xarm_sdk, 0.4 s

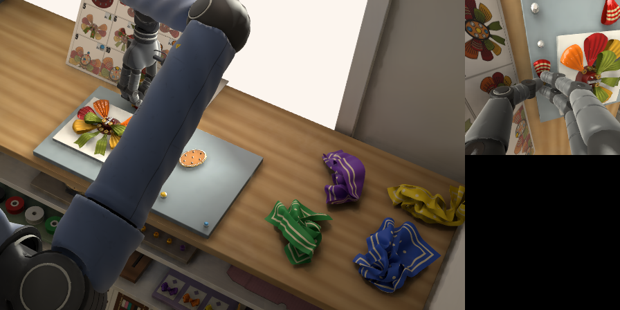R 794 78 48, -20 1 -98, -96 17 20, 0, tips 0 -10 176, 15 5 178, -15 5 177. Camera -436 -730 1416, 63 27 -73, 47 -88 8
arm.set_servo_cartesian([794.2, 78.2, 47.9, 168.3, -1.5, -99.6])
arm.set_gripper_position(0)
arm.move_thumb(0.0, -9.9, 175.7)
arm.move_index(15.2, 5.3, 177.7)
arm.move_middle(-15.2, 4.6, 177.2)

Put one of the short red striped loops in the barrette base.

arm.set_servo_cartesian([794.0, 77.8, 55.6, 168.3, -1.5, -99.6])
arm.move_thumb(0.0, -7.1, 174.5)
arm.move_index(15.2, 3.8, 177.1)
arm.move_middle(-15.2, 3.0, 176.6)
